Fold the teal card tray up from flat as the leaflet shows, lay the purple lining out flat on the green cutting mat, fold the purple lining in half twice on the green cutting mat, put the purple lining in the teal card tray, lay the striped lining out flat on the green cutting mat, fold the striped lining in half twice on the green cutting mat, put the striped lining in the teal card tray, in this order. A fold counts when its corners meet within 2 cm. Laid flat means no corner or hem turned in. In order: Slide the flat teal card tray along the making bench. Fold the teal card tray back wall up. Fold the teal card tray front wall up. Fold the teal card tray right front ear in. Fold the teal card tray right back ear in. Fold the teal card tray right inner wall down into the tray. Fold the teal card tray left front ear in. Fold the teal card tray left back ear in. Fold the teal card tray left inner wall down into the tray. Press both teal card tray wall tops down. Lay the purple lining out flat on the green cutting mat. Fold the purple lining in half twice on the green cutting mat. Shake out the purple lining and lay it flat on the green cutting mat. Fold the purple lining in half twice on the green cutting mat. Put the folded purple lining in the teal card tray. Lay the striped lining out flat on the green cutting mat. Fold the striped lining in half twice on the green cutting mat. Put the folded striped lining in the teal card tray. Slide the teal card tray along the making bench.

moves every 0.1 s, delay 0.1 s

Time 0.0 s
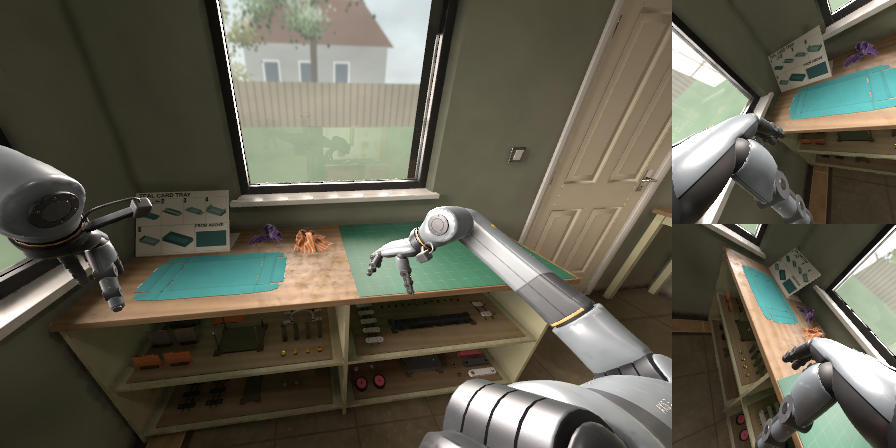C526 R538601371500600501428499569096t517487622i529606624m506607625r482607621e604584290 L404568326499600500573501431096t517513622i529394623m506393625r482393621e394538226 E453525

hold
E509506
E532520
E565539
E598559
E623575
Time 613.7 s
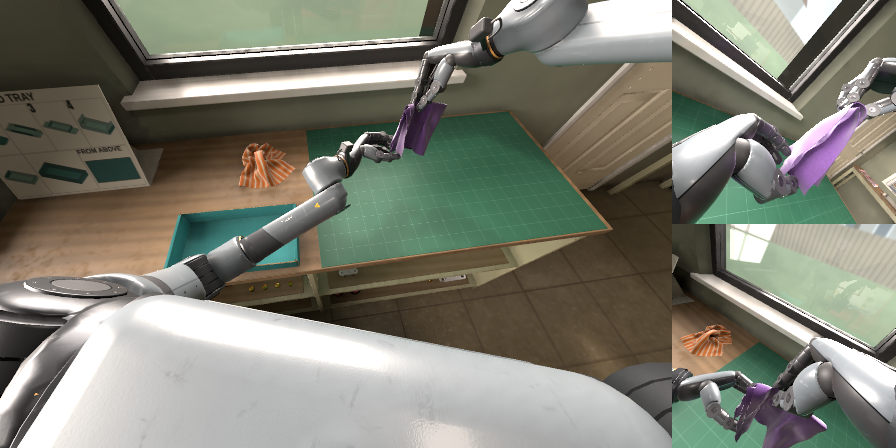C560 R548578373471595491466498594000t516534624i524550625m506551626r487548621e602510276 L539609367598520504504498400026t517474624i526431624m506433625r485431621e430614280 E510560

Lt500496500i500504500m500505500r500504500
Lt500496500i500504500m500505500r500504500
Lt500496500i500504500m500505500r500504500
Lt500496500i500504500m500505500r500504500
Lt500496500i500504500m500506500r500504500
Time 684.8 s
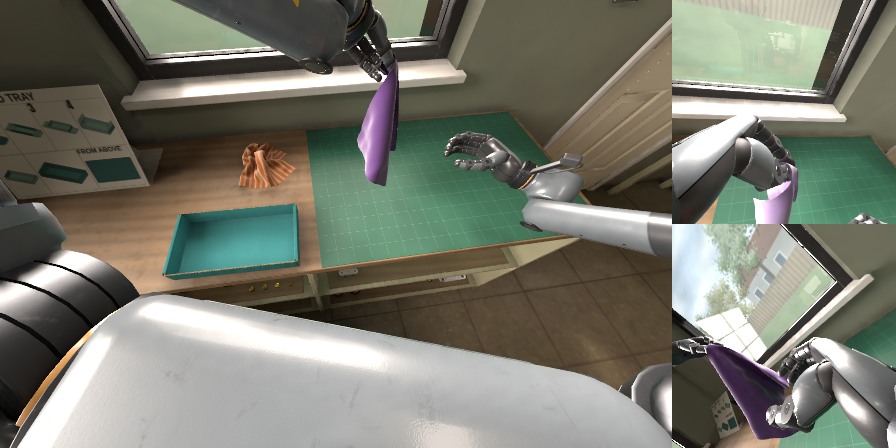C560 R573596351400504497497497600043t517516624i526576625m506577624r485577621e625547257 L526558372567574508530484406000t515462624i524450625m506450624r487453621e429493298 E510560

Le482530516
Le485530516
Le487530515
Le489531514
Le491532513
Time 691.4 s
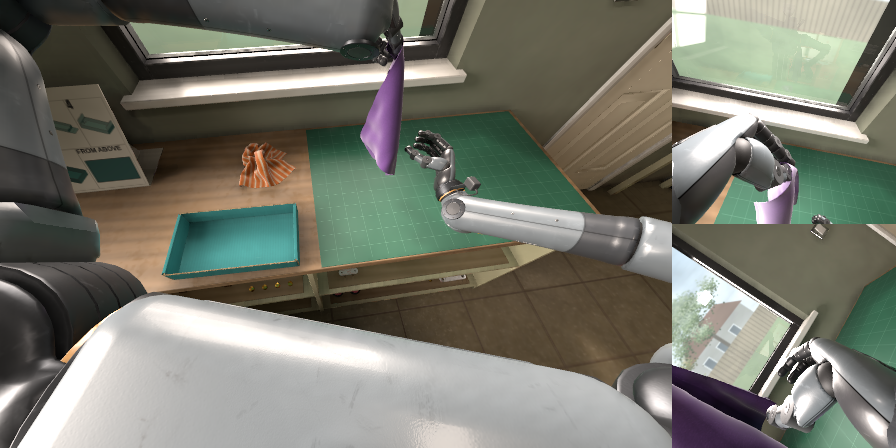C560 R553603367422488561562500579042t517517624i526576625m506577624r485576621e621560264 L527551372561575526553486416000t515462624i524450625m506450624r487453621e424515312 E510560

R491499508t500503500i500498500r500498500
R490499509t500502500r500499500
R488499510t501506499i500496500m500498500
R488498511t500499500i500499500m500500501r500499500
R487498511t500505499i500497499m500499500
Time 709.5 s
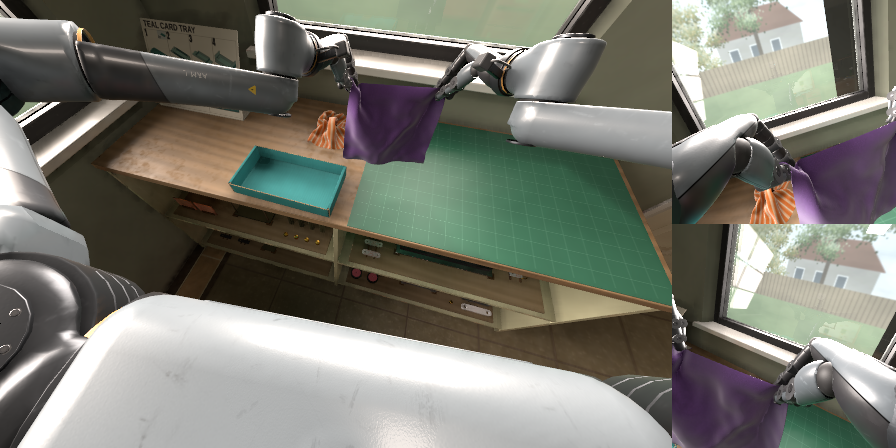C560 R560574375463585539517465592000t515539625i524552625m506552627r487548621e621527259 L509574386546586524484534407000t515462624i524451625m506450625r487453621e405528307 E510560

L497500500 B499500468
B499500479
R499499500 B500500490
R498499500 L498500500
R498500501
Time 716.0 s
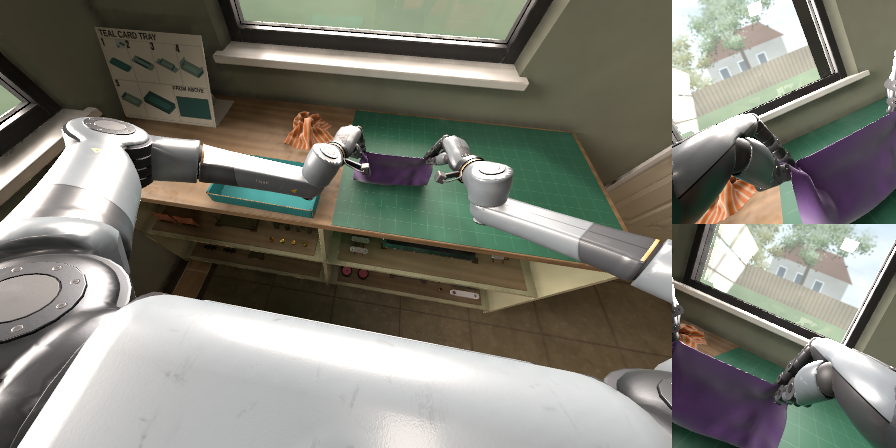C560 R569621370477584550515452587000t515539625i524552625m506552627r487548621e624566255 L519621379537584540486548413000t514461624i524451625m506450625r487453621e416563314 E510560

R497512486 L498513486501500501500
R498512486501500499500 L497513487502500501500
R498513486502500499500 L497513486
R498512487 L497512486501499500500
R498513486501500500500 L497512486501499500500
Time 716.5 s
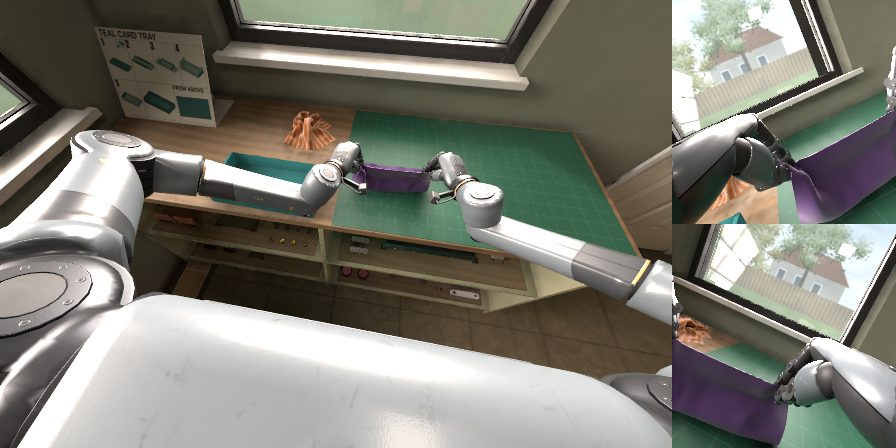C560 R568628363479583552515450585000t515539625i524552625m506552627r487548621e624571250 L518628372536583543486550415000t514461624i524451625m506450625r487453621e415568313 E510560

R497512486501500499500 L498513486502500501500
R497512486501501499500e500505493 L498513486
R498512487501501499500 L498512487501500500500
R498513486501500499500 L498512487501499500500e501506498
R498513486502500499500 L497512487502499501500
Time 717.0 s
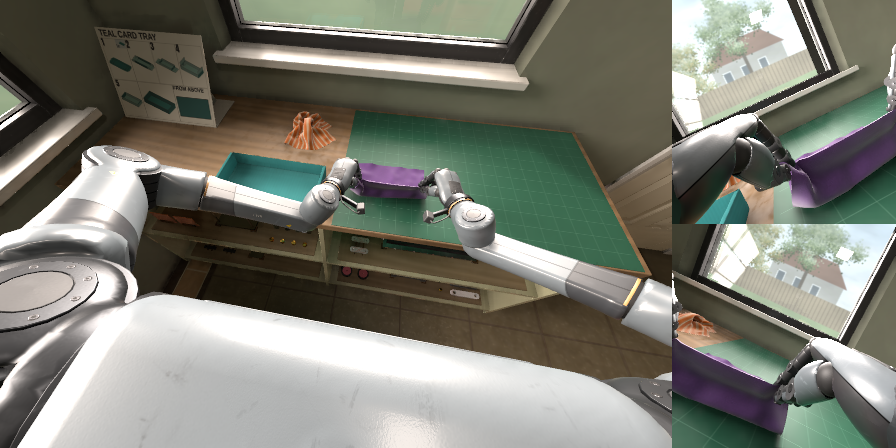C560 R567635355481582554515448584000t515539625i524552625m506552627r487548621e624575245 L516635364536582545487553416000t514461624i524451625m506450625r487453621e415574310 E510560

R498513486 L497512486502500501500
R498512486501500499500 L497512486
R497511485502501499500 L497511486502499501500
R497511485502501499500 L497511485
R498511485501500499500e500503495 L498511485502499501500e502508497
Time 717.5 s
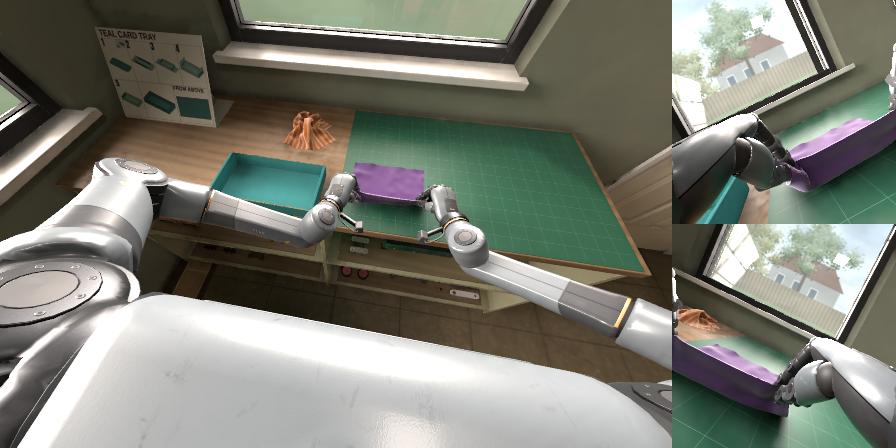C560 R565641348483580557515445582000t515539625i524552625m506552627r487548621e623578241 L515641357534581548487555418000t515462624i524451624m506450625r487453621e415577308 E510560

R498510485501500498500 L498511485503500501500
R500499502500500500500 L499500501500500500500
hold
hold
hold
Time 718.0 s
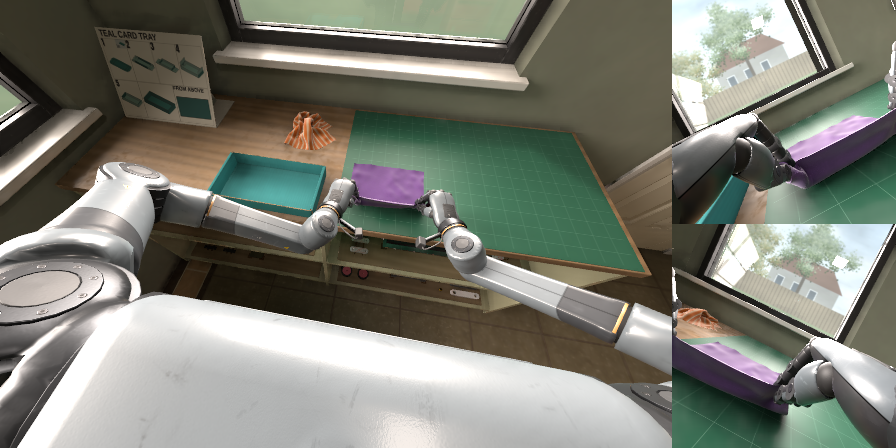C560 R565643346484580558515444582000t515539625i524552625m506552627r487548621e623579239 L515642355534581549487555418000t514462624i524451624m506450625r487453621e415579307 E510560

L500500499
hold
hold
hold
hold
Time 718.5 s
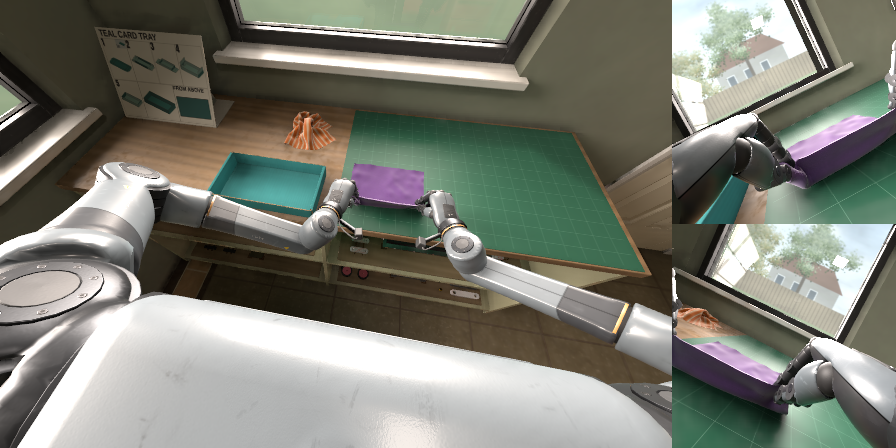C560 R565643346484580558515444582000t515539625i524552625m506552627r487548621e623579240 L514643355533581549487555418000t514462624i524451624m506450625r487453621e414579308 E510560

hold
hold
hold
hold
hold
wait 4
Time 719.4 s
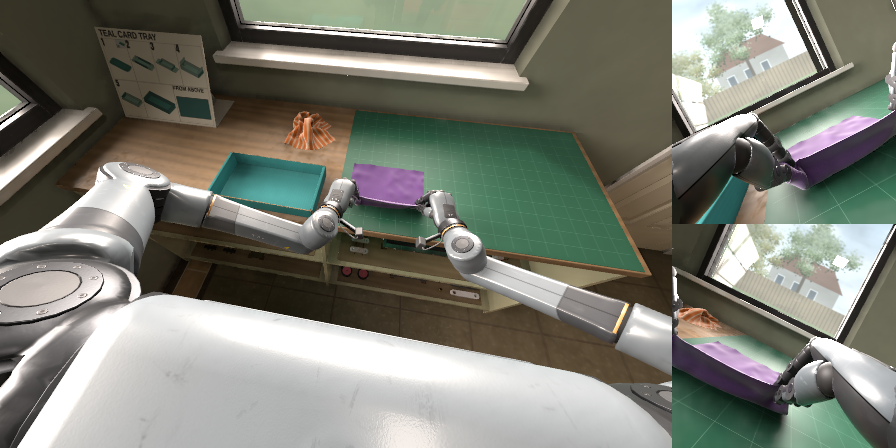C560 R565643346484580558515444582000t515539625i524552625m506552627r487548621e623579240 L515642355534581549487555418000t514462624i524451624m506450625r487453621e415579308 E510560

hold
hold
hold
hold
hold
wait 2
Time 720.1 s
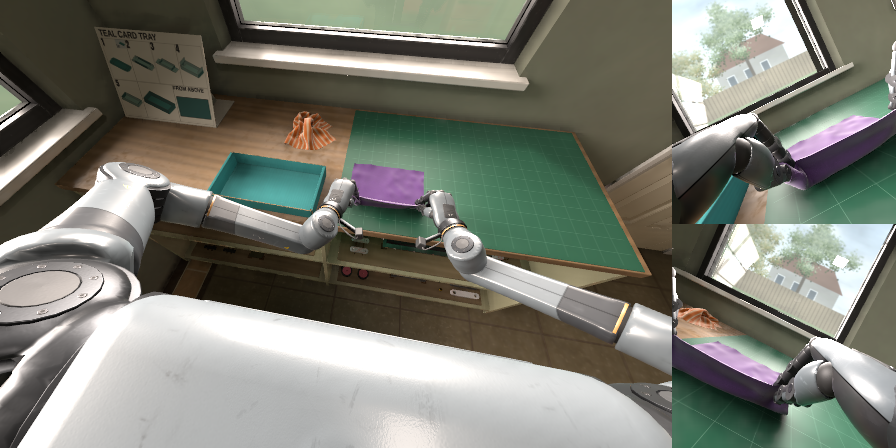C560 R565643346484580558515444582000t515539625i524552625m506552627r487548621e623579240 L515642355534581549487555418000t514462624i524451624m506450625r487453621e415579308 E510560

hold
hold
hold
hold
hold
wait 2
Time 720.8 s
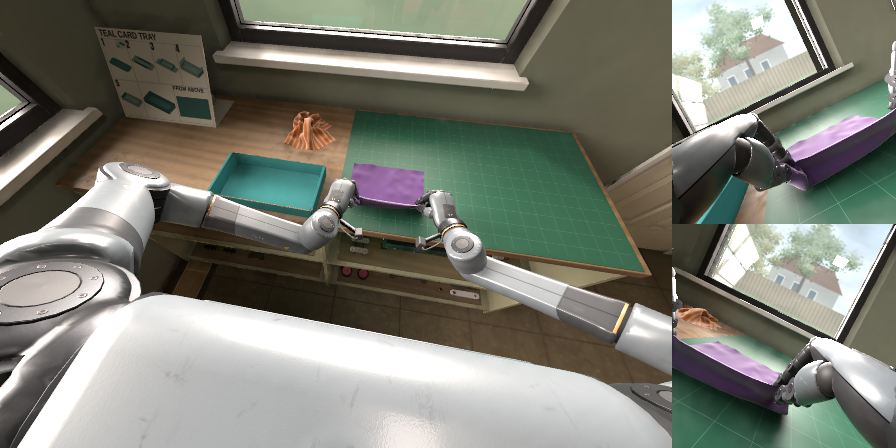C560 R565643346484580558515444582000t515539625i524552625m506552627r487548621e623579240 L515642355534581549487555418000t514462624i524451624m506450625r487453621e414579308 E510560

hold
hold
hold
hold
hold
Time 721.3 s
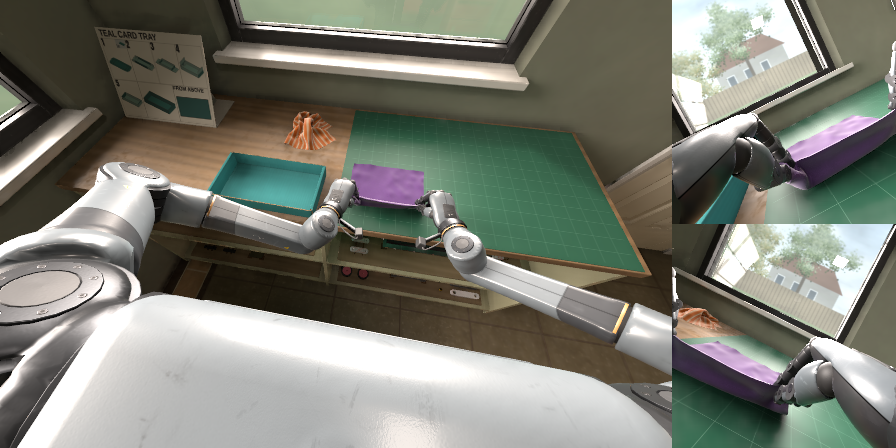C560 R565643346484580558515444582000t515539625i524552625m506552627r487548621e623579240 L514642355534581549487555418000t514462624i524452624m506450625r487453621e415579308 E510560

hold
hold
hold
hold
hold
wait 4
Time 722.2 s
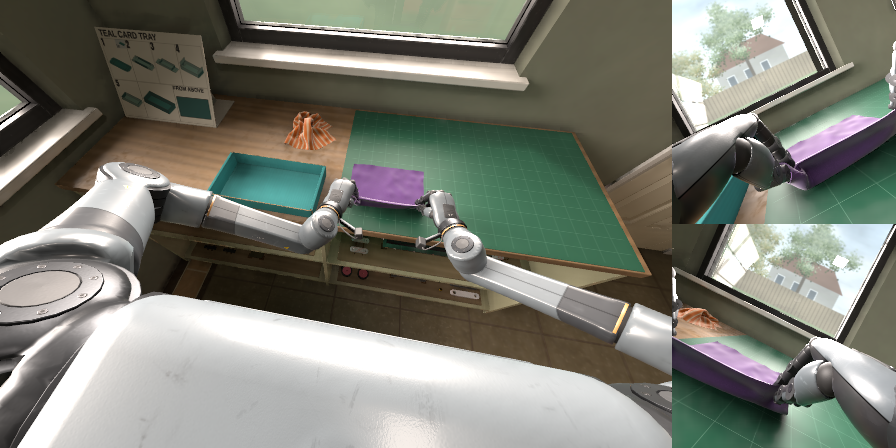C560 R565643346484580558515444582000t515539625i524552625m506552627r487548621e623579240 L515642355534581549487555418000t514462624i524452624m506449625r487453621e415579308 E510560

hold
hold
hold
hold
hold
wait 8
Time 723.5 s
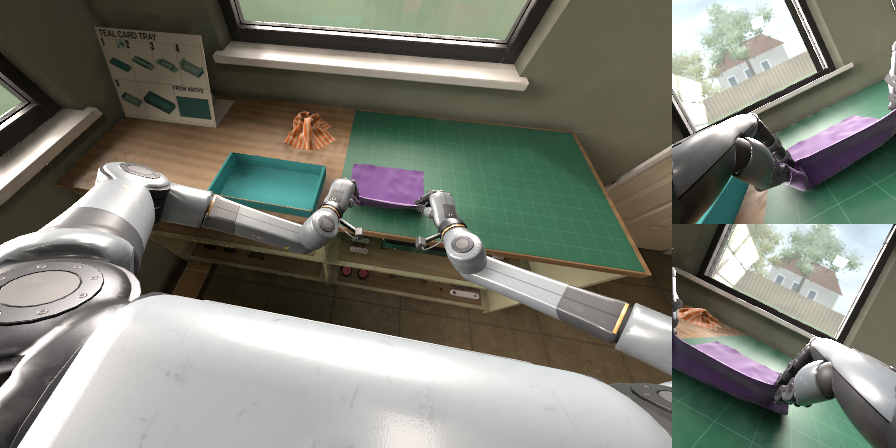C560 R565643346484580558515444582000t515539625i524552625m506552627r487548621e623579240 L515642355534581549487555418000t514462624i524452624m506449625r487453621e415579308 E510560

hold
hold
hold
hold
hold
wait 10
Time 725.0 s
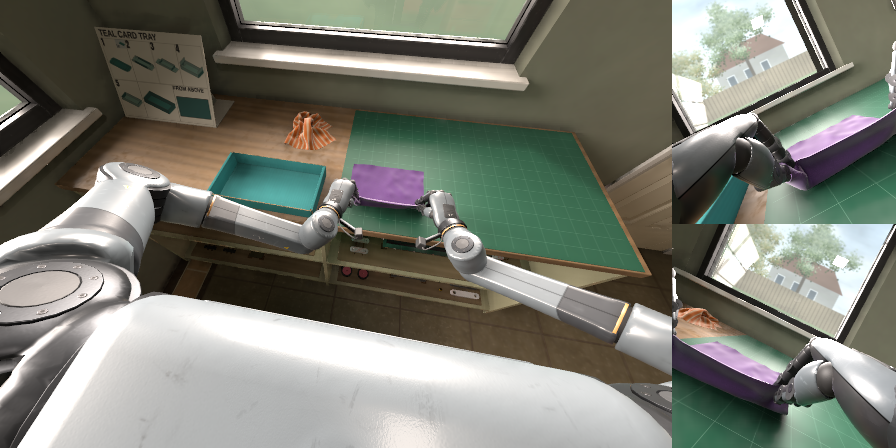C560 R565643346484580558515444582000t515539625i524552625m506552627r487548621e623579240 L515642355534581549487555418000t514462624i524452624m506449625r487453621e415579308 E510560

hold
hold
hold
hold
hold
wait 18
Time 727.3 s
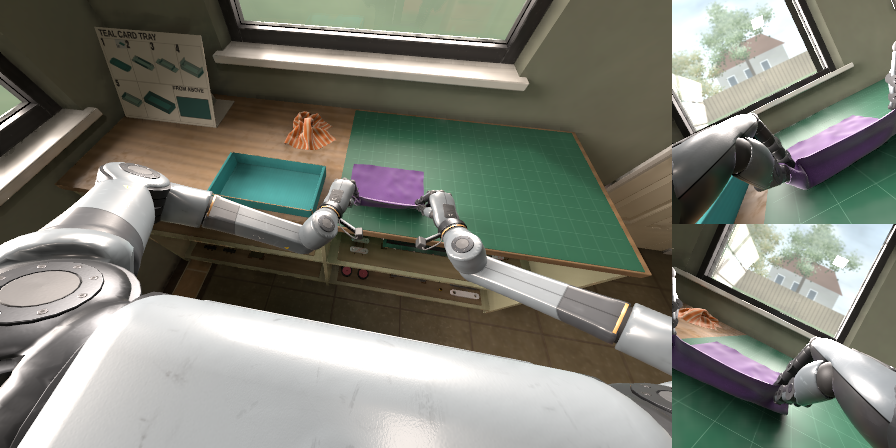C560 R565643346484580558515444582000t515539625i524552625m506552627r487548621e623579240 L515642355534581549487555418000t513462624i524452624m506449625r487453621e415579308 E510560

hold
hold
hold
hold
hold
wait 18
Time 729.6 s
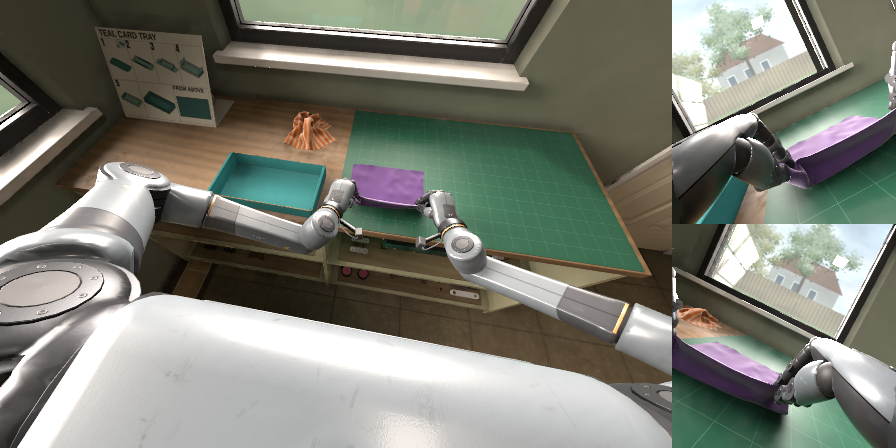C560 R565643346484580558515444582000t515539625i524552625m506552627r487548621e623579240 L515642355534581549487555418000t513462624i524452624m506449626r487453621e415579308 E510560

hold
hold
hold
hold
hold
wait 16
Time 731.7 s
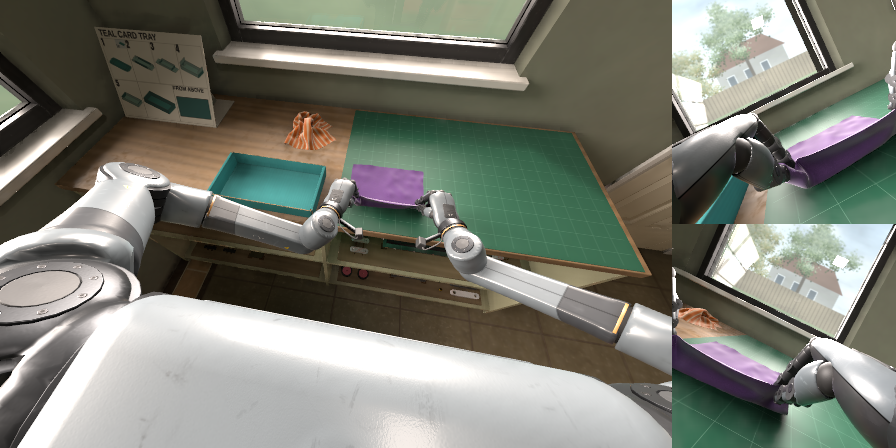C560 R565643346484580558515444582000t515539625i524552625m506552627r487548621e623579240 L515642355534581549487555418000t513462624i524452624m506449626r487453621e415579308 E510560

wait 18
R499501498 L500501497
R499503495t503522493i499490496 L500502495t505484495m500506497
R498504493501500499500t503521493i499491496 L500503493501500500500i499508497
R498504493t503520494m500492496 L500504492t505485495
R497505492501501500500 L499505490502499501500m500505497
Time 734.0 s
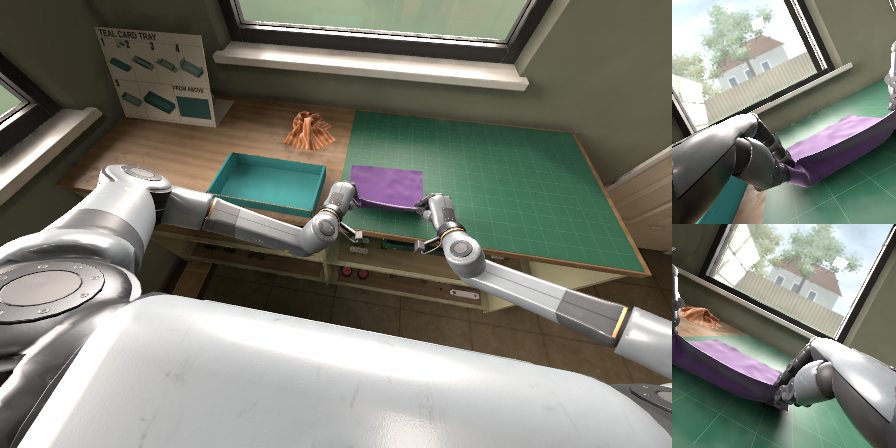C560 R565644344484580558514444581000t515539625i524551625m506552627r487548621e623580239 L515643352533580549487556418000t513462624i524452624m506449626r487453621e415580307 E510560

R497505491501501500500i499492497 L499505490t505486495i499507497
R497505489501500499500t503520494 L499505489502500500500
R497505489501500499500 L499506489
R497505489 L499506489501500500500t505486496
R498504490501500500500t503519494 L499504489e501503499
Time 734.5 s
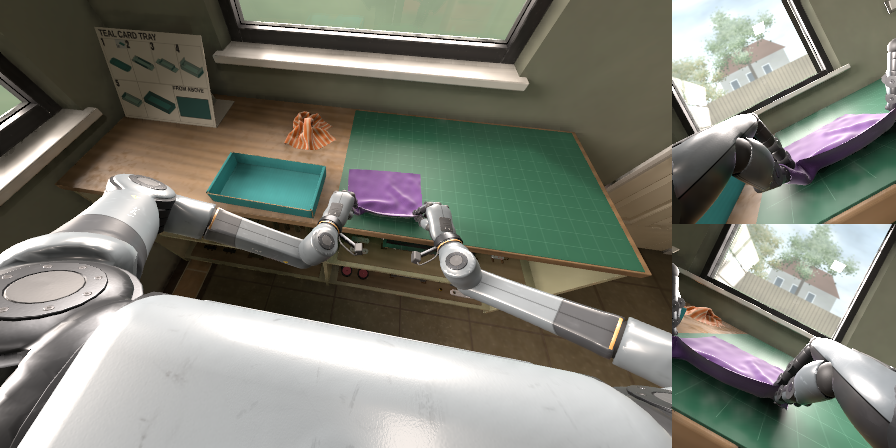C560 R563647339486579560514442580000t515539625i524552625m506552627r487548621e623581236 L514646347533579552487558420000t513463624i523453624m506449625r487453621e415584305 E510560

R499503491 L498503490501500500500
R498503491501500500500 L499502491
R498503492 L499503492
R499502494 L498502494
R500501497 L499501496
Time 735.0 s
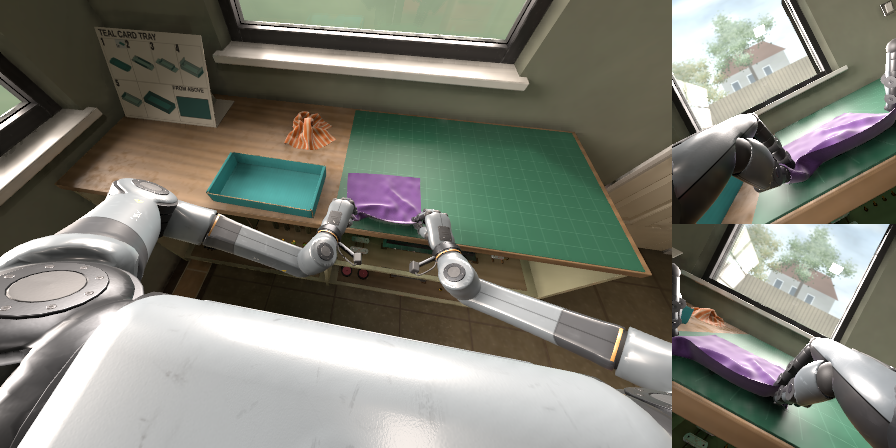C560 R562648334486578561514441579000t515539625i524551625m506552626r487548621e623582233 L513648342533578553487559420000t513462624i523453624m506449625r487453621e415585304 E510560

R500501499
hold
hold
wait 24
R500500498 L499500498
R499500495501500499500 L499500496501499500500
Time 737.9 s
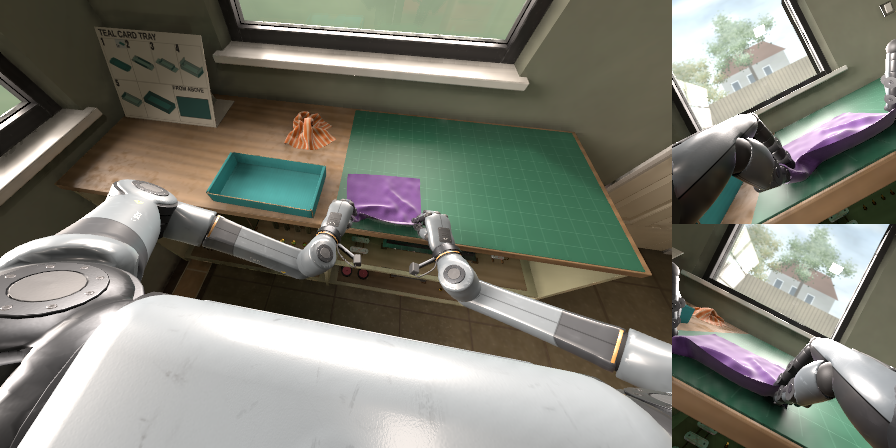C560 R562649333486578561514441579000t515539625i524551625m506552626r487548621e623582233 L513648341533578553487559420000t513462624i523453624m506449625r487453621e414586304 E510560

R499500493 L499500495501499501500
R498501493e501498499 L499500494501500501500
R498501492501501499500 L498500493501500501500
R498500491 L498500492501499500500
R498500490501501499500 L498500492501499500500
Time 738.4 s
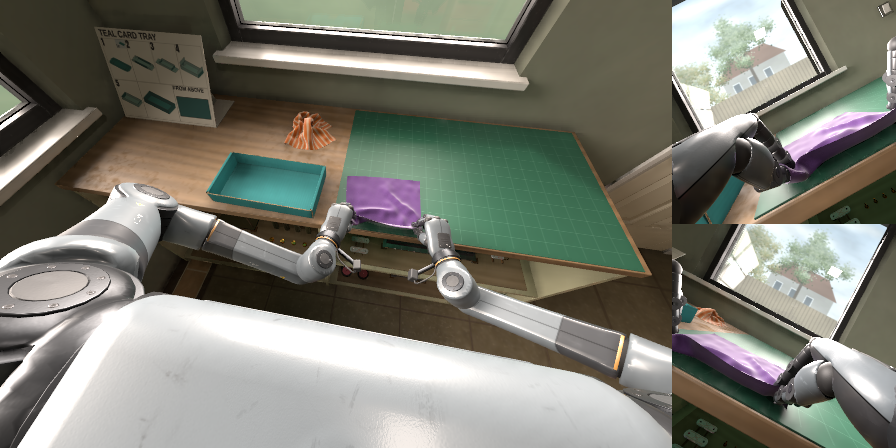C560 R561649330487577562514439578000t515539625i524551625m506552626r487548621e623582232 L512648338531578555487560421000t513462624i523453624m506449625r487453621e414587303 E510560

R499500491 L499499492501499501500e502501500
R499501492 L499499493
R499501493501501499500 L499500494501500501500
R499501494 L499501495
R499501495 L499500496501500500500
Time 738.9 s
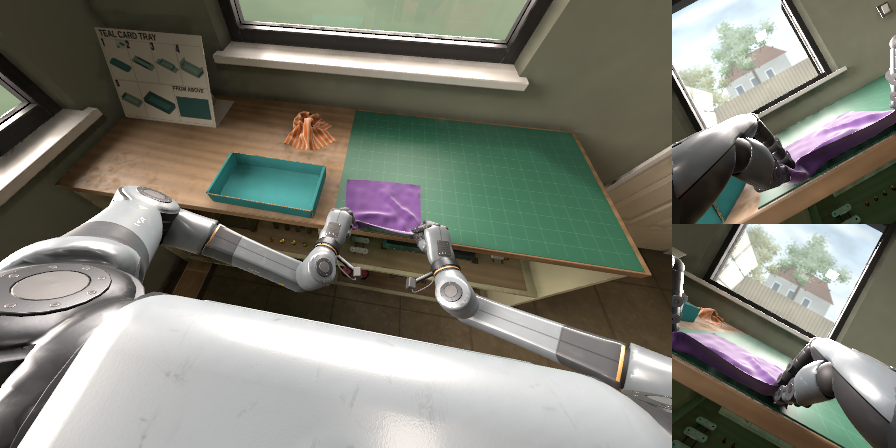C560 R561649325490577564514438577000t515539625i524551625m506552626r487548621e623582229 L512648334530577556487562422000t513462624i523453624m506449625r487453621e414588302 E510560

L499500497
R500500499
hold
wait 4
Lt504492498i500499500m500499499r499494501
Lt503507500i501484503m500486501r498481502
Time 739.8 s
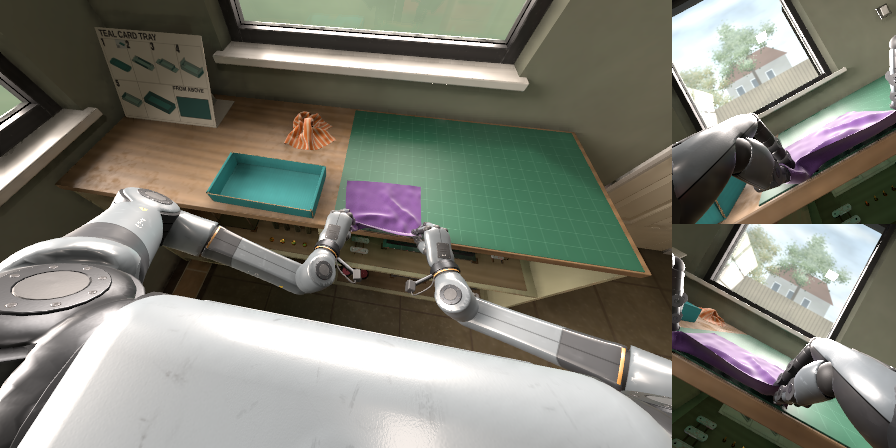C560 R561650324490576564514438577000t515539625i524551625m506552626r487548621e623582229 L511648334530577557487562423000t513462624i524452624m506448625r487452621e414589302 E510560

Lt503520500i502474502m500473501r497472500
Lt504523499i503471500m500479500r498478500
Lm500489498r499489499
Lt500508499m500495498r499494499
Lt500502500
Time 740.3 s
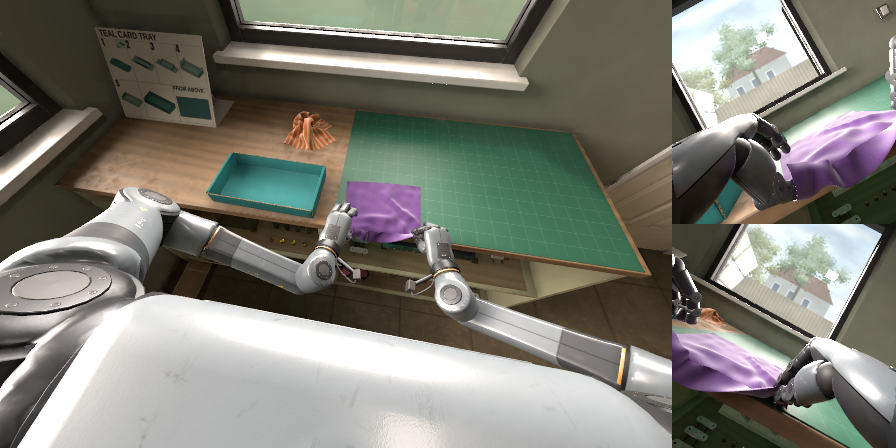C560 R561650324490576564514438577000t515539625i524551625m506552626r487548621e623582229 L511648334530577557487562423045t517485623i526423625m506424624r485425621e414589302 E510560

Lm500497500
hold
Lr500499500
hold
hold
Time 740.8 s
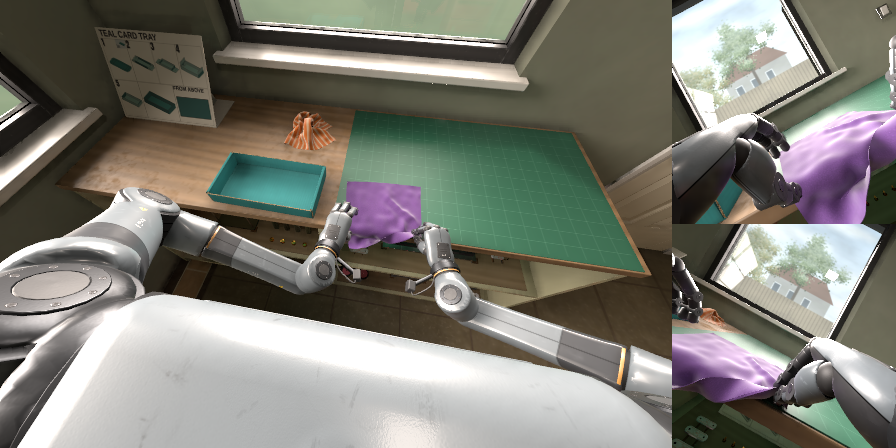C560 R561650324490576564514438577000t515539625i524551625m506552626r487548621e623582229 L511648334530577557487562423047t517485623i526422625m506421624r485422621e414589302 E510560

L499500498
L498500496501499500500
L496500494
L496500492502500500500
L495501490503500500500
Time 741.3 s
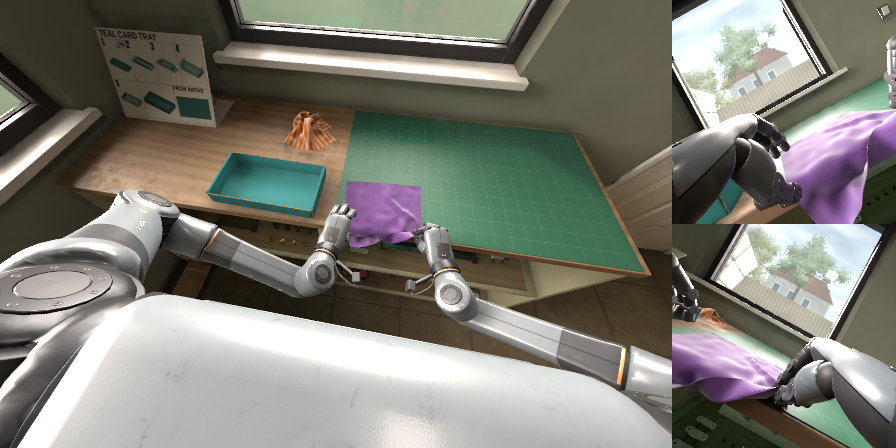C560 R561650324490576564514438577000t515539625i524551625m506552626r487548621e623582229 L510648331529576558487564424047t517485623i526422625m506421624r485421621e414589300 E510560

L494503489504499500500
L493504488504499500500
L494505488504499501500e502506497
L495505488505499501500
L495506488504499501500
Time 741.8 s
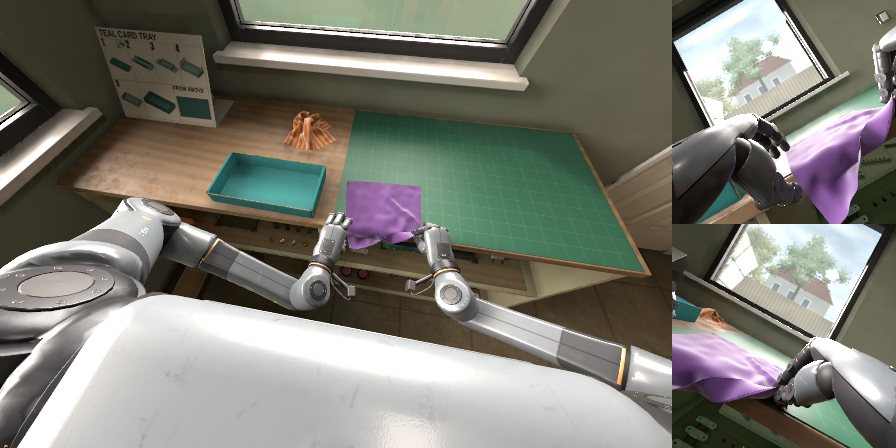C560 R561649324490576564514438577000t515539625i524552625m506552626r487548621e623582229 L507650326528572564488569428047t517485623i526422625m506421624r485421621e414592298 E510560

L495506488504499500500
L496506488504499500500
L496505489503499501500
L497504490503499501500
L498504493503499500500
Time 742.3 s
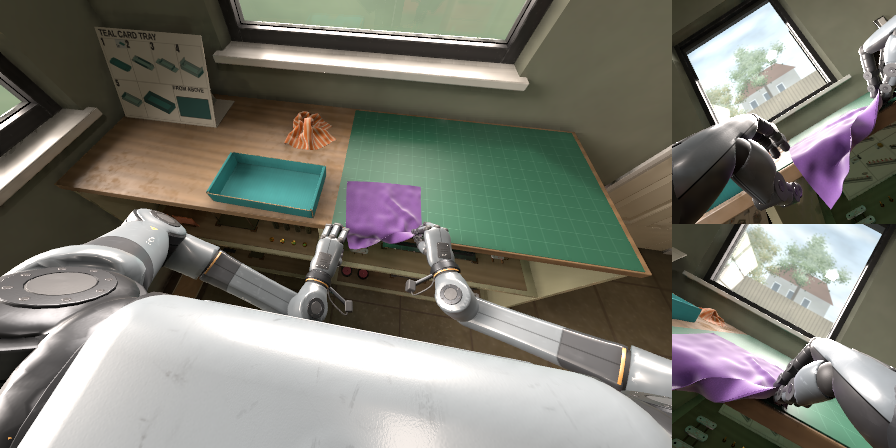C560 R561649324490576564514438577000t515539625i524552625m506552626r487548621e623582229 L505652320526567569489573433047t517485623i526422625m506421624r485421621e415596295 E510560

L499504494502499500500
L499502496
hold
hold
hold
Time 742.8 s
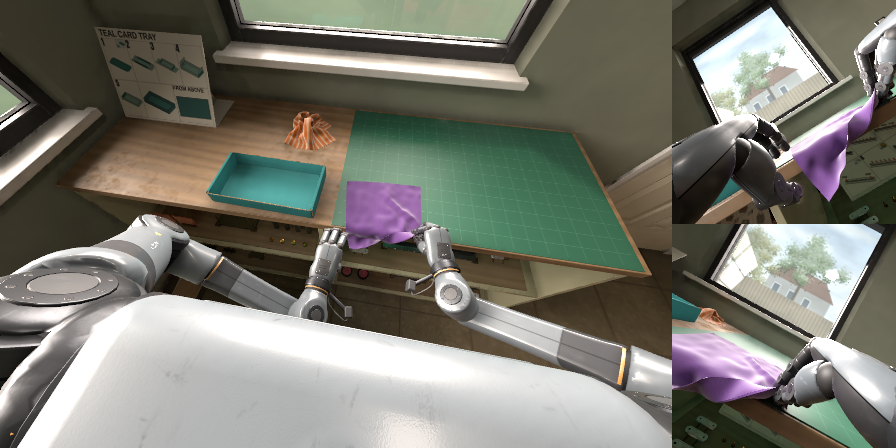C560 R561649324490576564514438577000t515539625i524552625m506552626r487548621e623582229 L504654317525566571489575435047t517485623i526422625m506421624r485421621e415598293 E510560

hold
hold
hold
hold
L501493503499500500500t500497500i500502500m500502500r500503500e500494506
L503485507497500501500t500492500i499508500m500508500r501508500
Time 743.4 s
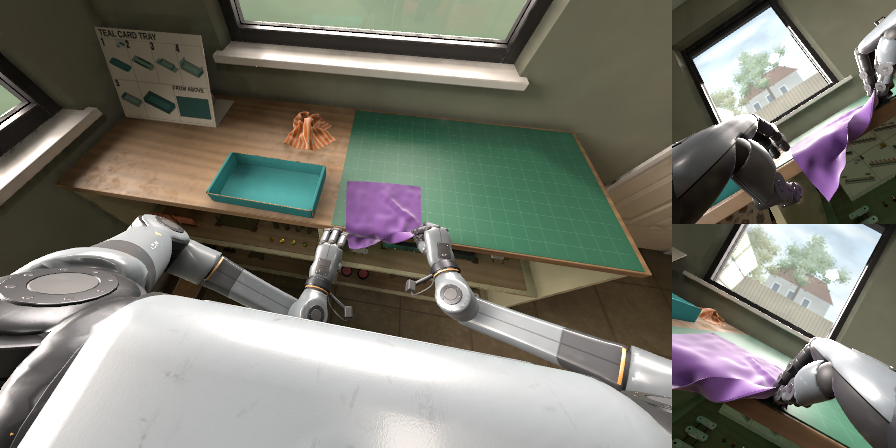C560 R561649324490576564514438577000t515539625i524552625m506552626r487548621e623582229 L504653317525566571489575435047t517485623i526422625m506421624r485421621e415598293 E510560

L504481510495500501500t500488500i499512500m500512500r501512500
L505481513494500501500t500489500i499512500m500512500r501512500
L507481518493500501500t500490500i499512500m500512500r501511500
L508482523491499502500t500492500i500505500m500505500r500505500
L509485528491499503500t500498500i500505500m500505500r500504500e500483513
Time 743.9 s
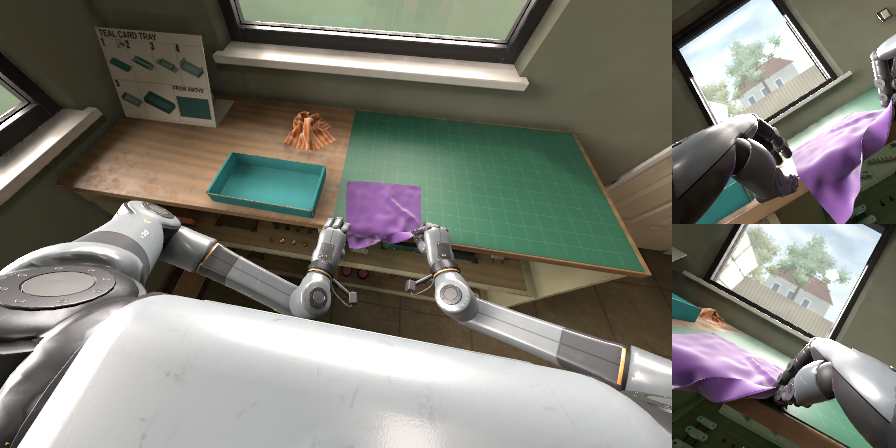C560 R561649324490576564514438577000t515539625i524552625m506552626r487548621e623582229 L507645324524573565488568428020t517472623i525436625m506436625r486436621e413592298 E510560

L510488531491499503500t500497500i500502500m500502500
L511491534491499503500i500503500m500501500
L510494536491499503500t500494498i500504498m500502499e506487514
L510497537492500502500t499500500i500501500m500501500
L510500537493500502500t500500501i500499500
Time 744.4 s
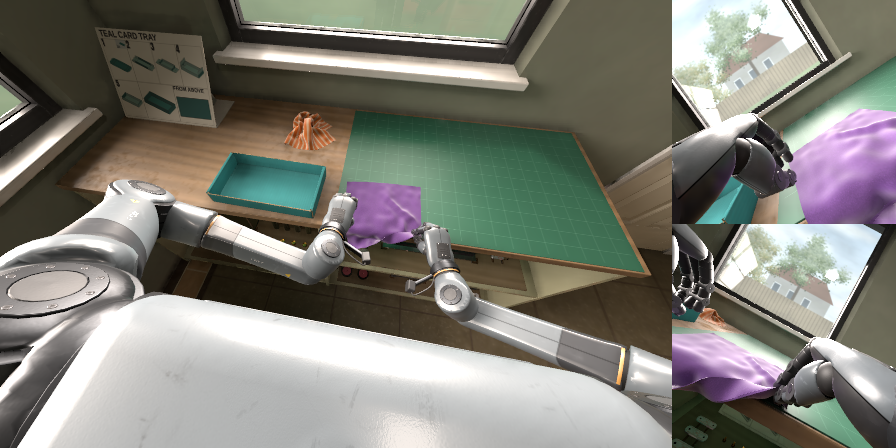C560 R561650324490576564514438577000t515539625i524552625m506552626r487548621e623582229 L512639341518584551486554417009t517466623i525442624m506440624r486440621e414584305 E510560

L510503536493500501500t500501501m500499500e511491511
L510505534494500501500
L509507533494500501500
L508508531495500501500e513496508
L507509527496500500500
